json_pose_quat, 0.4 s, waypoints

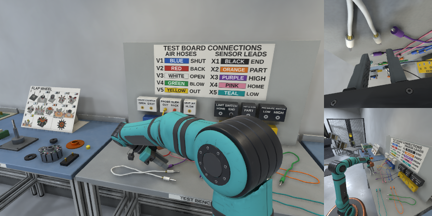R 553 260 53, 9 -76 -64, 99 12 0, 29. Base. Camera -167 163 563, 93 14 -33, 14 -99 -1
{"arm": {"position": [0.553, 0.260, 0.053], "rotation": [0.317, 0.598, 0.679, -0.283], "gripper": 0.029}, "base": [0.000, 0.000, 0.000]}

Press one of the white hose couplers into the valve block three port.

{"arm": {"position": [0.555, 0.258, 0.048], "rotation": [0.317, 0.598, 0.680, -0.282]}}
